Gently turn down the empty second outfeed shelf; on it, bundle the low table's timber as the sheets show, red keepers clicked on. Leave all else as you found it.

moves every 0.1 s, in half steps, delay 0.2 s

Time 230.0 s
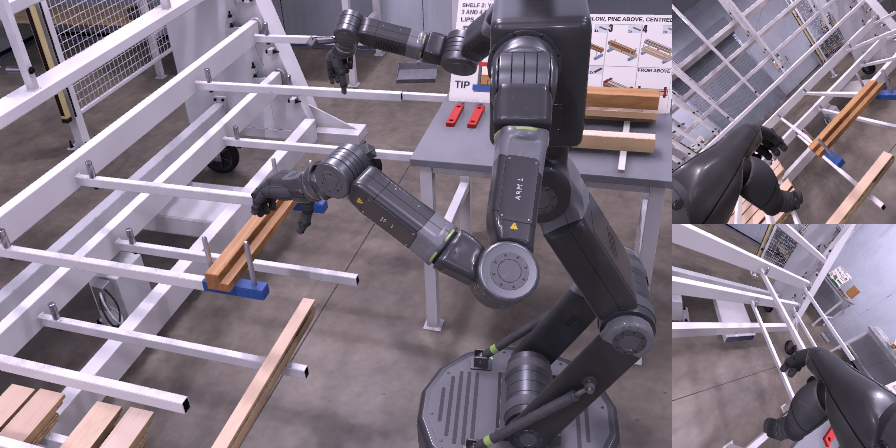C533 R495709759501600500474500597070t515504624i523589625m506589625r491540566l479539559e575678710 L460685548474594522570534437060t515491624i521416625m504416625r488415622l473413609e546683483

B453468416
B454469418
B454469419
B457470423
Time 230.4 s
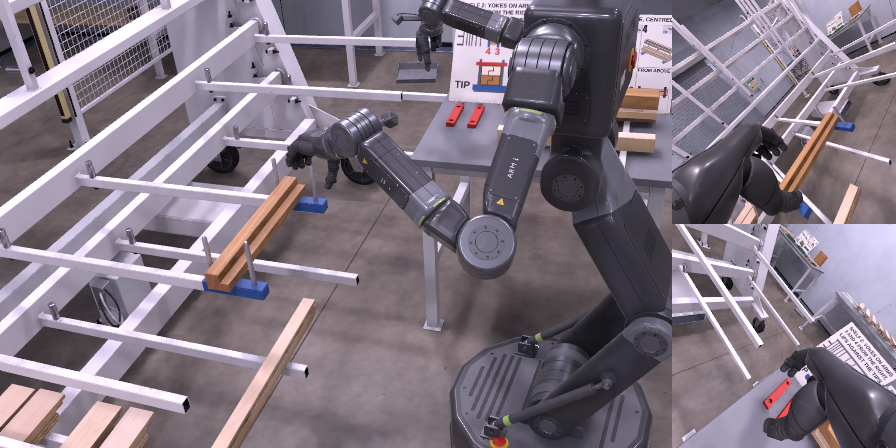C533 R552709780500600500495500600070t515504624i523589625m506589625r491540566l479539559e613678716 L473684582479594527555534424060t515491624i521416625m504416625r488415622l473413609e543683497

B460472429
B463474434
B467477441
B472480448
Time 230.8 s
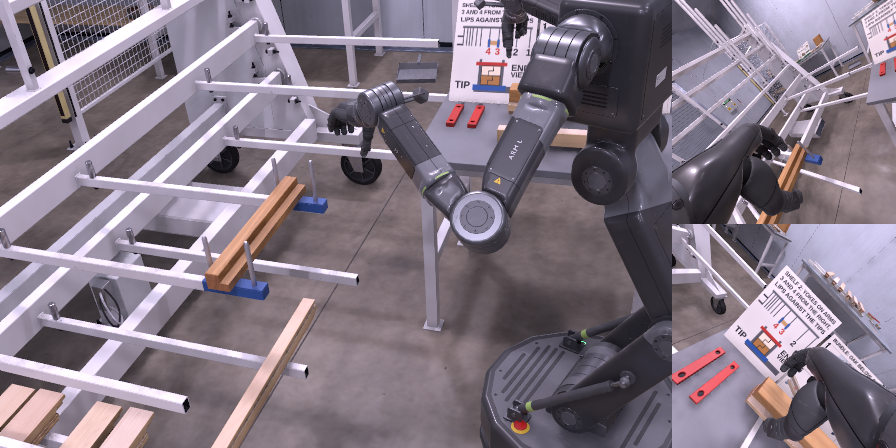C533 R621709789500600500519500598070t515504624i523589625m506589625r491540566l479539559e671678711 L497684616486594531535534413060t515491624i521416625m504416625r488415622l473413609e545683519

B477483458
B482486467
B487490476
B492494485
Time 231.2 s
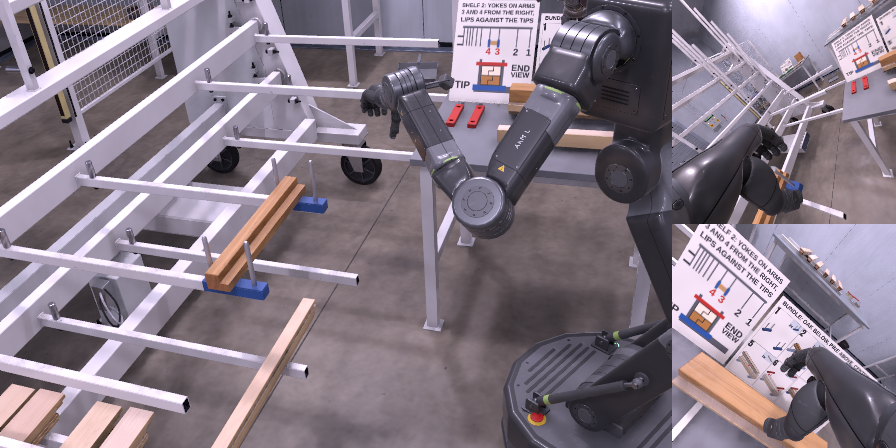C533 R655709787500600500531500595070t515504624i523589625m506589625r491540566l479539559e693678704 L511684630490594533524534409060t515491624i521416625m504416625r488415622l473413609e547683528

hold
hold
hold
hold
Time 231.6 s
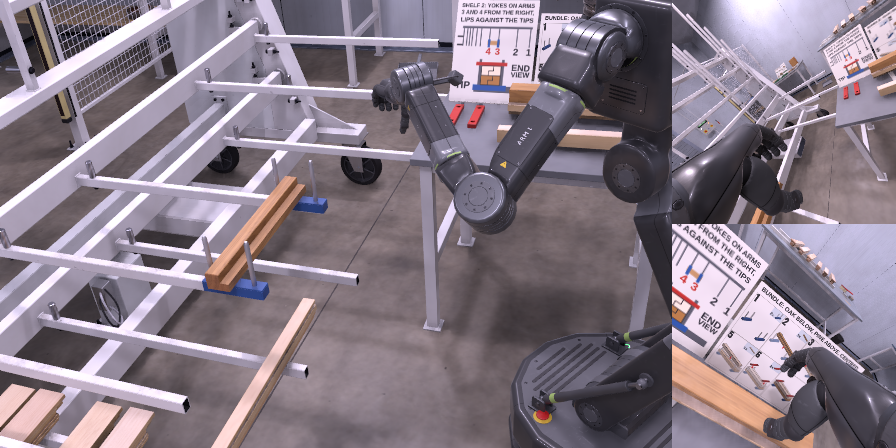C533 R665709786500600500534500594070t515504624i523589625m506589625r491540566l479539559e703678700 L516684634491594533521534408060t515491624i521416625m504416625r488415622l473413609e548683531

hold
hold
R503536499
R501574498
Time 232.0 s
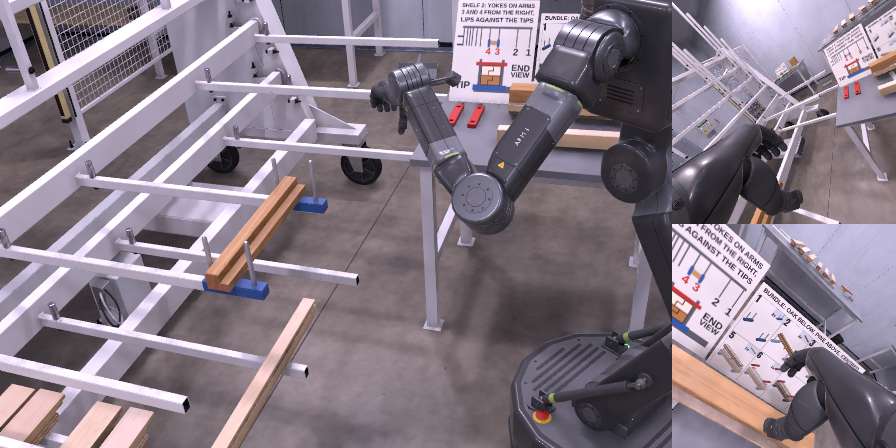C533 R665709786501600500534500594070t515504624i523589625m506589625r491540566l479539559e703678701 L515685634491594533521534408060t515491624i521416625m504416625r488415622l473413609e548683531

R500598496
R500592496
R500562496501502503500
R499530497
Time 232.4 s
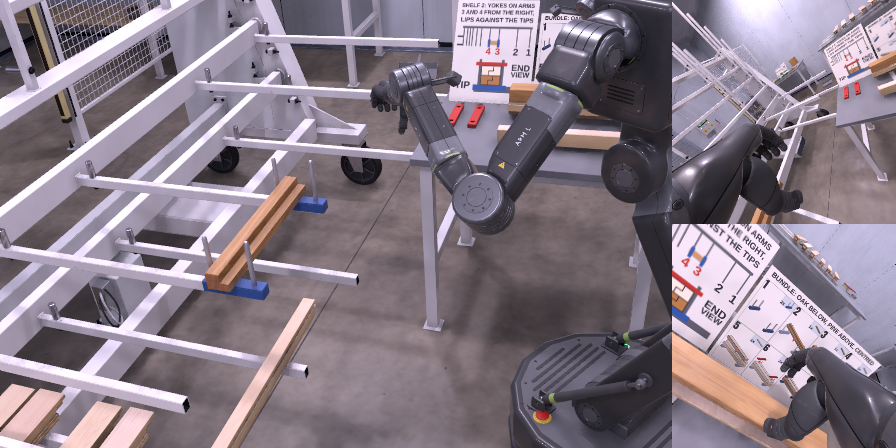C533 R665723786501600500534500594070t515504624i523589625m506589625r491540566l479539559e702681698 L515685634491594533521534408060t515491624i521416625m504416625r488415622l473413609e548683531

R500506500502500501500
hold
hold
hold
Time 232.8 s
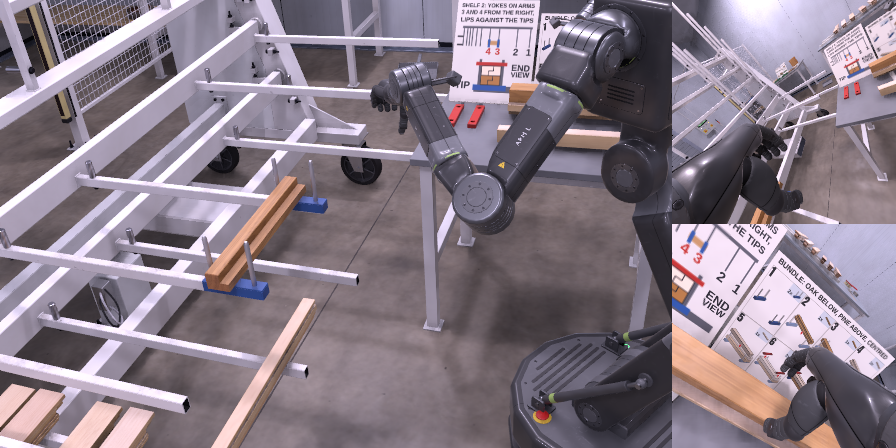C533 R664730785500600500535500594070t515504624i523589625m506589625r491540566l479539559e701684696 L515685634491594533521534408060t515491624i521416625m504416625r488415622l473413609e548683531

R504528500
R507558499
R505572498
R504562500
R502550501
